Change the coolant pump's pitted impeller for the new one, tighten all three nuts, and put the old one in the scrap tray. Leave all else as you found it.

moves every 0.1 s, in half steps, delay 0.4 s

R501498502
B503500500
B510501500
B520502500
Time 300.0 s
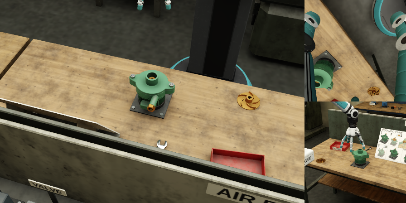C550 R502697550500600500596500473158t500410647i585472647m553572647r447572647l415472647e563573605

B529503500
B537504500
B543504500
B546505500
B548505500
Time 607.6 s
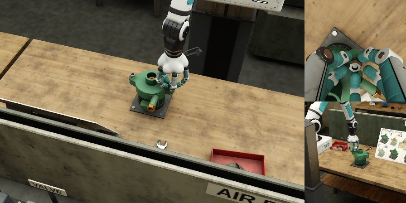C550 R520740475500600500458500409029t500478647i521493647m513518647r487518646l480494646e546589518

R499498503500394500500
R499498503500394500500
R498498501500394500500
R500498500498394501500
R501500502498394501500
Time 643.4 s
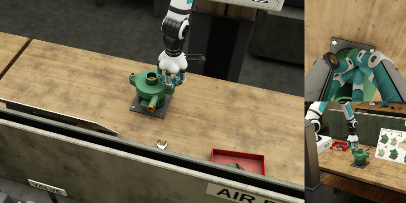C550 R520740475500600499416500446007t500490644i510492645m512505645r498511644l489501644e546588518

R498492501m501504501r497502501l497498501
Ri501500500r499500500
hold
hold
R501490502500484500500i499501499m499499499r501499499l502501499
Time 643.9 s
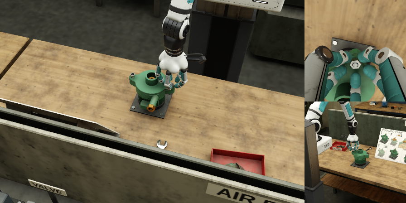C550 R520739475500600500416500446030t500477646i521493647m513518647r487519647l478493647e546588519

R501478502500466500500t500501500i499500500m499499500r501499500l501501500
R497468504500444500500
R491466505500428500500
R481472507500418500500
R470482511500412500500
R458490514500410500500
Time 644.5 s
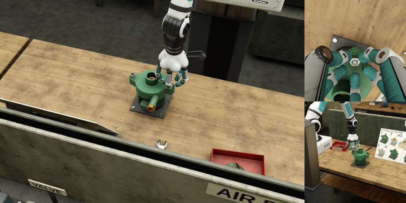C550 R520736475500600500423500436029t500477646i521493646m513518646r487518646l479493647e547586520

R450496516500412500500
R448500517500412500500
R450500516500410500500
R450500516500410500500
R451500518499410503500
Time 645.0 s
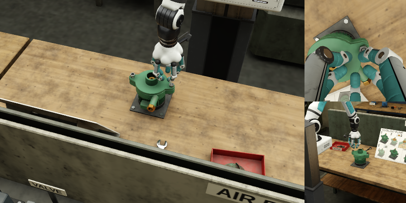C550 R514730477500600500488500401028t500478646i521493647m513518647r487518647l479493647e546584525

R453500517499410503500
R454500516500410500500
R454502514500410500500
R454504516500410500500
R456506515501410502500
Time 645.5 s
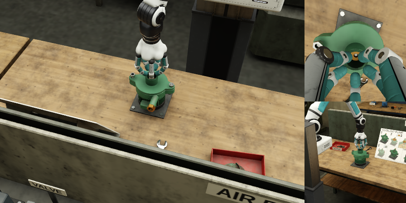C550 R500730481500600500566500425028t500478646i521493647m513518647r487518647l479493647e540586527

R462510513499412503500
R473518509498418501500
R487524505500430500500
R496530502500454500500
R501528502500476500500
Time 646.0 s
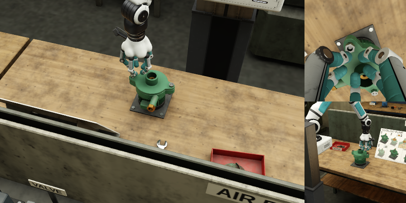C550 R487731485500600500600500500028t500478646i521493647m513518647r487518647l479493647e533589528

R502516504
hold
hold
hold
hold
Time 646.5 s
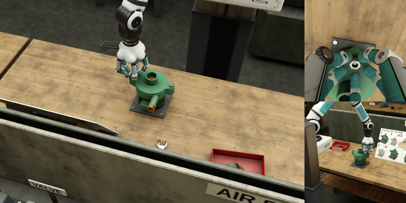C550 R483739486501600500586499551028t500478646i521493647m513518647r487518647l479493647e528594526

R501500502
Rt500503501i496502500m498497500r502497500l504501500
R503502501500502500500t500504501i495502500m497496500r503496500l506502500
R503502501500504500500t500505500i495502500m497495500r503495500l506502500
R503502501500504500500t500506499i494502499m497495499r503495499l506502499
R501500502498506501500t500506499i494502499m497495499r503495499l506502499
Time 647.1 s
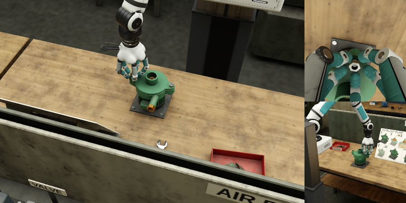C550 R483739486501600500586499551028t500478646i520493647m513517647r487518647l479493647e528594526

R501500502498508501500t500501500i499500500m499499500r503496500l502500500
R501500502500530500500t500503498i495502497m497497497r502497498l504501497
R501500502500570500500t500506496i491503494m495493495r505493495l509502494
R501500502500596500500t500509495i488505493m493490494r506491493l512503493
R501498502500604500500i487505493m493490494r507491494
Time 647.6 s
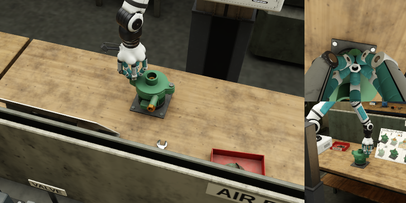C550 R483740486500600500588500548015t500484647i515495648m509513647r491512647l485496648e528594525

R501498502500606500500m493489493r507491493l512503493
R501498502500608500500
R501498502500606500500i487505492m494489493
R503498501500606500500
R503498501500606500500
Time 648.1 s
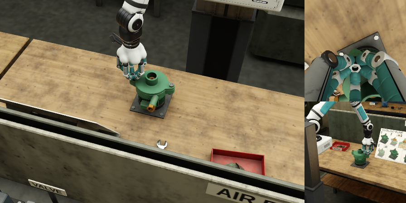C550 R483740486500600500597500476013t500485646i515495647m508512646r492511646l486496646e528594525

R502498504500606500500
R502498504500606500500
R503498501500606500500
R503498501500606500500i487505493l512502494
R504498503500606500500
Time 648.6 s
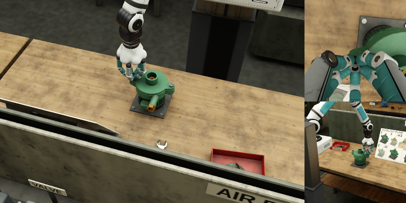C550 R483740486500600500532500405013t500485646i515495647m508512646r492511646l486496646e528594525

R504498503500606500500
R504498503500608500500
R503498501498608501500
R503498501498606501500
R504498503500606500500m495489494r507490494l512501494
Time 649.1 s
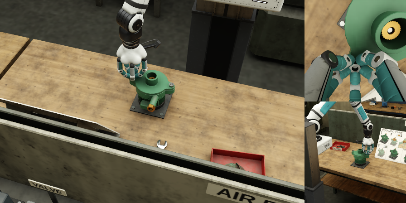C550 R483740486500600500438500421013t500485646i514495647m508512646r492511646l486496646e528594525

R504498503500606500500
R503498501500606500500
R503498501500606500500
R503498501500606500500
R503498501500606500500m495488493
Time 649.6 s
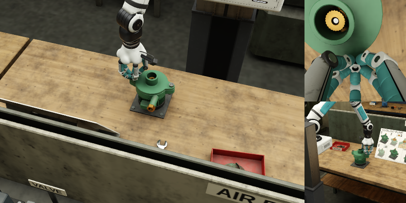C550 R483740486500600500401500510013t500485646i515495647m508512646r492511646l487496646e528594525

R503498501498606501500
R503498501498606501500
R503498501500606500500
R503498501500606500500
R501498502500606500500
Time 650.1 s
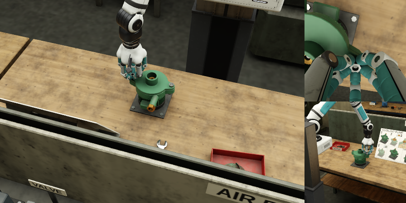C550 R484740486500600500454500589013t500485646i515495647m509512646r492511646l487496646e528594525

R501498502500596500500
R501498502500558500500
R501498502500520500500
hold
hold
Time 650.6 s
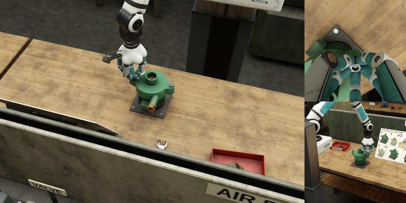C550 R484740486500600500549500587013t500485646i515495647m509511646r492511646l487496646e528594525

hold
hold
R501496502
Rt500509495i486506491r505491493l511501494
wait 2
R503496501500498500500t500506497i490504494m496492495r504494496l508501496
R503496501500496500500t500502499i497501499m499498499r501498499l502500499
R501496502500492500500t500499500i500500501m501500500r500501500l499500500
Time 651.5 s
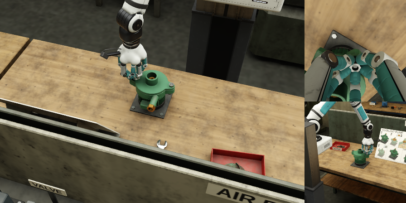C550 R484740486500600500563500578013t500485646i515495647m509512646r492511646l487496646e528594525

R501496502500482500500i501500500r500501500
R503498501500448500500t500499499m501500499r500501500
R503498501500414500500t500499500m501500500r500501500l499500500
R501498502500398500500t500497500i503499499m502502499r498503500l497499500
R501498502500394500500t500495500i505498499m503504499r496506500l494498500
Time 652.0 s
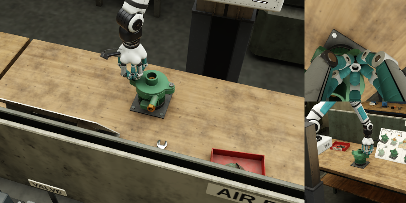C550 R484740486500600500559500581016t500483647i517494648m510513647r491512646l486495647e528594525

R501500502500394500500i504499500m502504500
R501500502499394498500i502499500r498503501
R501498502499394498500
R499498503500394500500
R501498502500394500500
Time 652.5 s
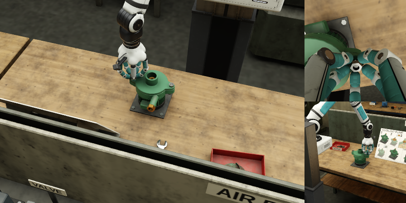C550 R484740486500600501479499598024t500479646i520493647m512516646r488516646l482494647e528594525

R501498502500394500500
R501498502500394500500
R501498502500394500500
R501498502500394500500
R501498502500394500500
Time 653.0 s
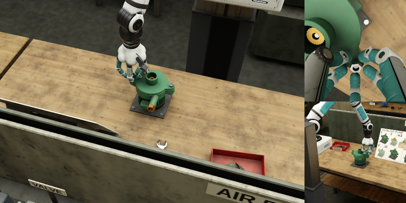C550 R484740486500600501407500536028t500478646i521493647m513518647r487518647l479493647e528594525

R501498502499394498500
R501498502499394498500
R501500502500394500500
R501500502500392500500
R503498501500392500500
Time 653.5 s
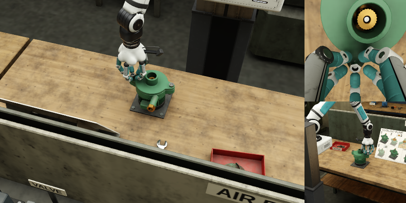C550 R484740486500600500419500441028t500478646i521493647m513518647r487518647l479493647e528594525

R501498502500394500500
R501498502498394501500
R501498502498394501500
R501498502500394500500
R501498502500394500500
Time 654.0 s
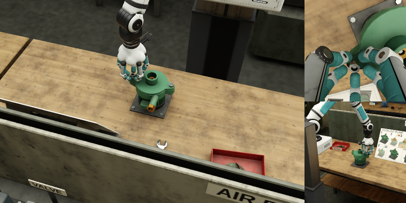C550 R484740486500600500507500400028t500478646i521493647m513518647r487518647l479493647e528594525

R501498502500394500500
R501498502500394500500
R501498502500394500500
R501498502498394501500
R501498502498394501500
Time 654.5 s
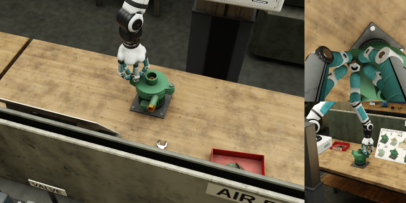C550 R484740486501600500587499451028t500478646i521493647m513518647r487518647l479493647e528594525

R501498502500422500500
R501498502500464500500
hold
hold
Rl501500500
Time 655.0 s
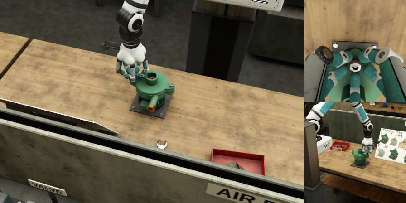C550 R484740486500600500589500545028t500478646i521493647m513518647r487518647l479493647e528594525

R501500502500504500500t500503500i496501500m498497500r503497500l504501500
Rt500504500i495502500m497496500r503496500l505502500
R500498500500504500500t500505500i495502500m497496500r503495500l505502500
R500498500500506500500t500505500i495502500m497496500r503495500l506502500
R501498502500508500500t500504500i495502500m497496500r504495500l506502500
R502498504500516500500t500501500i499500499m497495499r503497499l504501499
